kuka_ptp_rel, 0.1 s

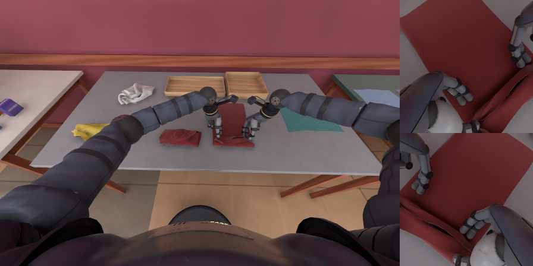R joints 84 52 -105 90 97 -61 35, 495 -237 38, -58 20 -79, 81 14 -57, 34, tips 15 22 124, 24 71 125, 6 71 126, -10 41 64, -21 39 59. L joints 66 4 -77 67 70 -78 54, 510 -95 33, -60 -15 -79, -80 21 57, 33, tips 15 -23 124, 23 -71 126, 7 -71 125, -10 -39 65, -21 -40 59. Torso joints 682. Base. Head 0 54. Camera 123 0 583, 58 0 -81, 0 -100 0

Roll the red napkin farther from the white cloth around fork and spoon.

R: GRIP(34.5)
R: SET_ring({ring_x 0.0, ring_y -0.1, ring_z 1.5})
L: GRIP(34.1)
